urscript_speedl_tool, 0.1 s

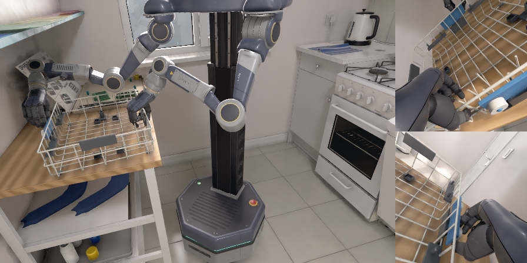R -621 413 844, 9 97 -24, 20 -25 -95, 21, tips 14 28 125, 21 66 126, 4 62 125, -12 57 122, -27 59 109. L -245 432 834, 0 100 0, 95 0 33, 10, tips 15 -29 124, 15 -64 125, 6 -43 75, -10 -40 66, -21 -39 59. Base. Camera 1328, -3 50 87, 100 6 0

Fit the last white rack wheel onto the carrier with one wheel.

speedl(in_tool([0.013, 0.006, 0.002, 0.00, 0.00, 0.00]), a=5) # right
rq_move(241) # right
set_thumb([0.011, 0.000, 0.000]) # right
set_index([0.000, 0.000, 0.000]) # right
set_middle([0.000, 0.000, 0.000]) # right
set_ring([0.000, 0.000, 0.000]) # right
set_little([0.000, 0.000, 0.000]) # right
speedl(in_tool([0.000, 0.000, 0.000, 0.00, 0.00, 0.00]), a=5) # left
rq_move(233) # left
set_thumb([0.000, 0.000, 0.000]) # left
set_index([0.000, 0.000, 0.000]) # left
set_middle([0.000, 0.000, 0.000]) # left
set_ring([0.000, 0.000, 0.000]) # left
set_little([0.000, 0.000, 0.000]) # left
set_base([0.000, 0.000, 0.00])
